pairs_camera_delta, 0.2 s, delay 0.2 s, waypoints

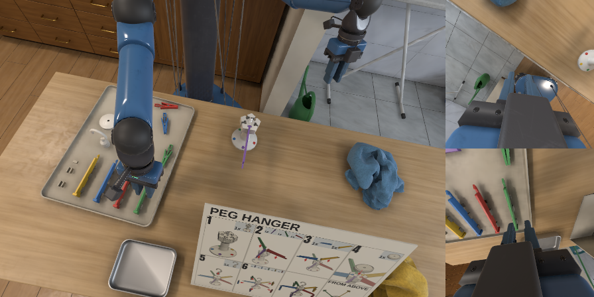R -209 113 659, -14 61 78, 97 26 -3, 22. L 351 -226 780, -3 65 76, -97 18 -18, 24. Camera 1556, 9 -44 -89

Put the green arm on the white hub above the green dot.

R: position x=-21 y=+12 z=-2 rotation rx=-2.2 ry=-0.1 rz=+0.4 | L: position x=+0 y=+0 z=+0 rotation rx=+0.6 ry=-0.1 rz=+0.2
